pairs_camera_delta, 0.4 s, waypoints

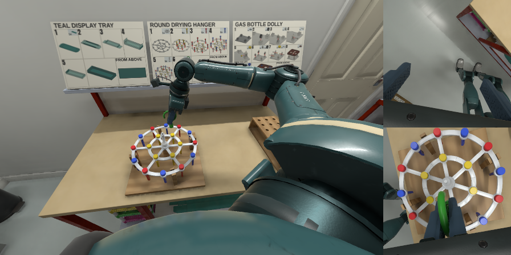R -89 -31 528, -33 73 59, -11 -66 75, 7. L -545 205 147, 0 75 67, 79 -40 46, 110. Base. Head -37 42. Camera 1413, 0 -75 -67

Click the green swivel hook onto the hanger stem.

R: position x=-33 y=+15 z=+13 rotation rx=+0.2 ry=-0.2 rz=+0.2 grip=-7 | L: position x=+0 y=+0 z=+0 | base forward=+0 left=+0 turn_left=+0.0 | head pan=+0.1 tilt=+0.0
